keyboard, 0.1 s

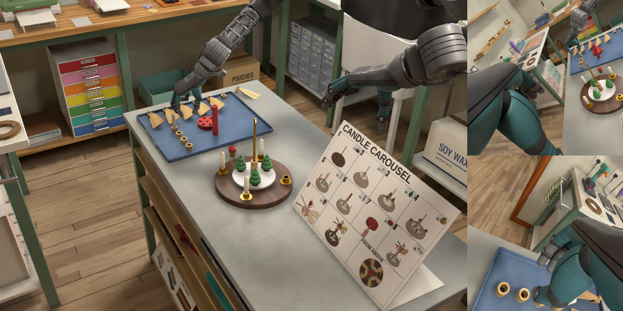R -161 812 1391, -3 100 -1, -96 -3 -27, 29, tips 15 25 124, 24 68 125, 6 68 125, -10 40 66. L 249 495 838, -14 98 11, 77 18 -61, 96, tips 15 12 123, 21 -106 124, 4 -106 125, -13 -107 122. Base. Camera 956, 0 58 81, 100 1 0

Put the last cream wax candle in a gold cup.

R> a12 f4 w20 e1 x1
